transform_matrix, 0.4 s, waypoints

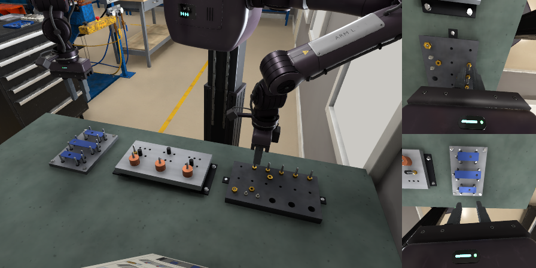R 403 -283 183, 0 0 -100, 34 -94 0, 34. L 280 284 71, 0 0 -100, -97 -23 0, 16. Base. Camera 824 395 571, -69 -38 -61, -49 87 0
right matrix: 0.941 0.339 -0.002 0.403 0.339 -0.941 0.000 -0.283 -0.002 0.000 -1.000 0.183; gripper: 0.034
left matrix: 0.233 -0.972 -0.001 0.280 -0.972 -0.233 0.004 0.284 -0.004 0.001 -1.000 0.071; gripper: 0.016
base: 0.000 0.000 0.000

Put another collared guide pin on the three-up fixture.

right matrix: 0.941 0.340 -0.002 0.403 0.340 -0.941 -0.001 -0.283 -0.002 0.000 -1.000 0.183
left matrix: 0.233 -0.973 -0.001 0.281 -0.973 -0.233 0.004 0.283 -0.004 0.000 -1.000 0.047
